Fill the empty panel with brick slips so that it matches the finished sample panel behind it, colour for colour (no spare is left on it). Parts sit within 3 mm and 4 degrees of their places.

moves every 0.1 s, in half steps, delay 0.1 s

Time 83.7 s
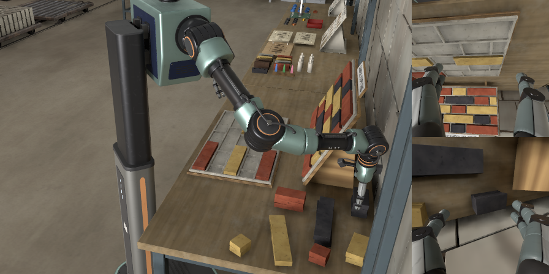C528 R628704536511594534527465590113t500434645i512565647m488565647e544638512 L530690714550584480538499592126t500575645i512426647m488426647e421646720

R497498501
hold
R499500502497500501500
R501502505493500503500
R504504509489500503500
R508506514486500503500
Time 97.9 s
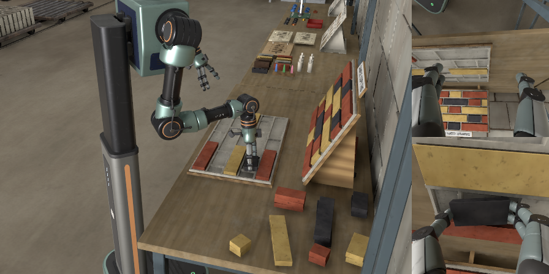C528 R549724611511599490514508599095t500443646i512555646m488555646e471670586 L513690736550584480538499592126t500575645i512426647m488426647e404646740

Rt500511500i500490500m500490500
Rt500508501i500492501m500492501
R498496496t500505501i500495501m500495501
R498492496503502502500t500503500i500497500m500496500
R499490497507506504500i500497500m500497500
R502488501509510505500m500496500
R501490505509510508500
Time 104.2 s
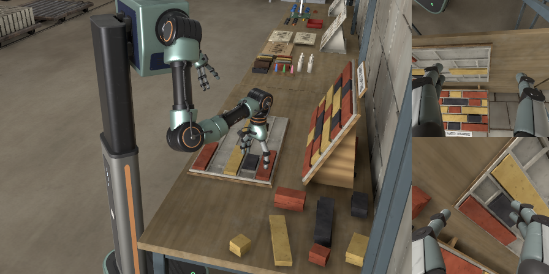C528 R551710594499600501447498585109t500436646i512562647m488562646e489662546 L513690736550584480538499592126t500575645i512426647m488426647e404646740

R500498465500464500500
R500496465501466498500
R499496467501466498500
R499498467500466500500
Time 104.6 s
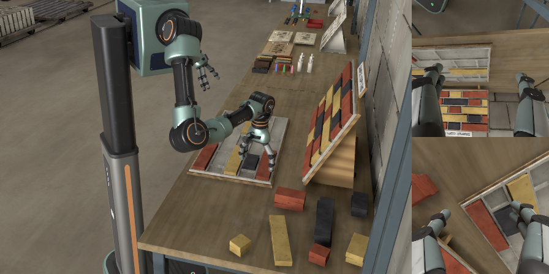C528 R552710586499600501424499565109t500436646i512562647m488562646e492654535 L513690736550584480538499592126t500575645i512426647m488426647e404646740

R500498465500468500500
R501498468500470500500
R498498476500470500500
R497498482500472500500
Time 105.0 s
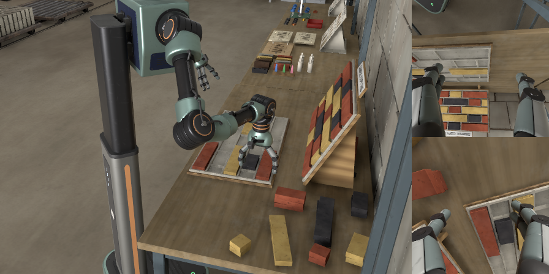C528 R553710579499600501411499546109t500436646i512562647m488562646e496643524 L513690736550584480538499592126t500575645i512426647m488426647e404646740

R498496487500474500500
R498496492502484501500
hold
hold
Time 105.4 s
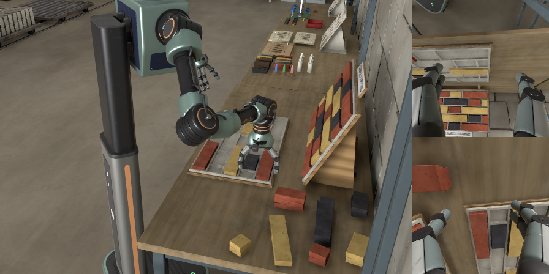C528 R553709576499600501404498529109t500436646i512562647m488562646e499637520 L513690736550584480538499592126t500575645i512426647m488426647e404646740

hold
B501496500
B505484500
B510468500
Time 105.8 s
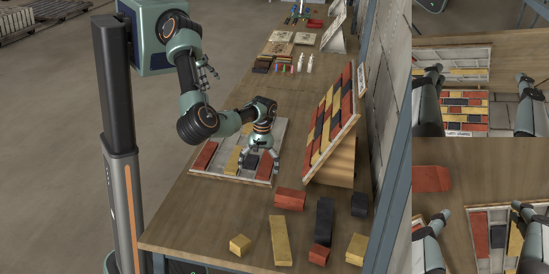C528 R553709576498600501404498529109t500436646i512562647m488562646e499637519 L513690735550584480538499592126t500575645i512426647m488426647e404646740

R505504491500500500500 B513456500
R511508486 B514453500
B513457500
B509470501
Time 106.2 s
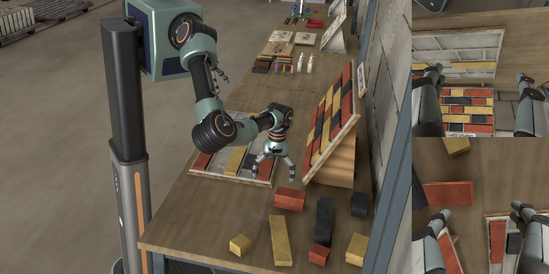C528 R566710561498600501404498529109t500436646i512562647m488562646e510637507 L527689720550584480538499592126t500575645i512426647m488426647e415646727

B504487501
hold
hold
hold
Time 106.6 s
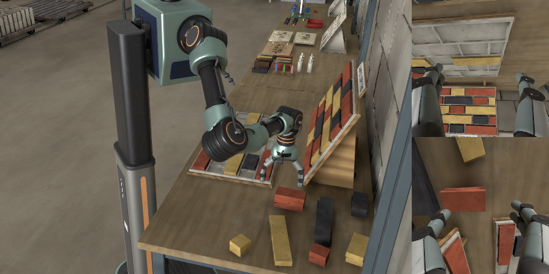C528 R570709558499600501404498529109t500436646i512562647m488562646e516638501 L530690717550584480538499593126t500575645i512426647m488426647e420645722

hold
hold
hold
hold
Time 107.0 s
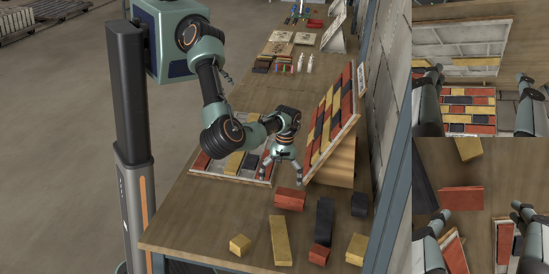C528 R570710558498600501404498529109t500436646i512562647m488562646e516637501 L530690717550584480538499592126t500575645i512426647m488426647e420646722

hold
hold
hold
R512498488t500508500i500491500m500491500
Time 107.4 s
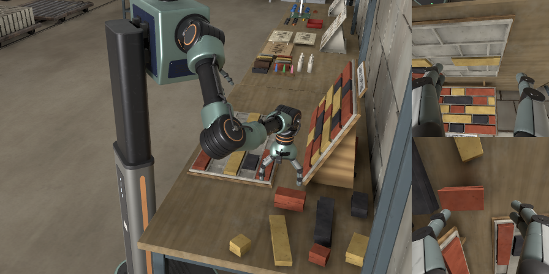C528 R569709558499600501404499529109t500436646i512562647m488562646e516637501 L529690718550584480538499592126t500575645i512426647m488426647e420646722

R526498476t500512500i500488500m500488500
R541498464i500488500m500488500
R550498456t500507500i500488500m500488500
R567498447t500504500i500488500m500488500
